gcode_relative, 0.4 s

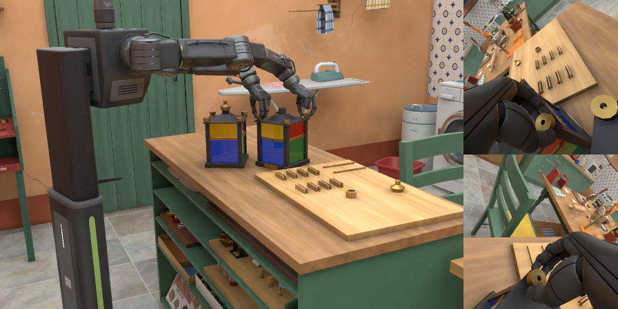R 704 -270 195, 0 1 -100, 40 -91 -1, 18, tips 10 23 104, 20 53 105, 5 54 105, -8 34 48, -18 35 44. L 560 -164 195, -1 0 -100, 4 100 0, 18, tips 13 -24 104, 20 -55 105, 5 -55 105, -8 -35 48, -18 -34 44. Base. Camera -746 -1565 572, 62 74 -26, 76 -65 -3

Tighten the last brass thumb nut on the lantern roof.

T1 G91 G1 X0.5 Y0.2 Z-0.5 A0.0 B0.0 C0.0 S2.9
T1 M100 (thumb) 1.6 0.3 0.2
T1 M100 (ring) 0.1 0.9 -0.7
T2 G91 G1 X0.0 Y0.0 Z0.0 A0.0 B0.0 C0.0 S3.2
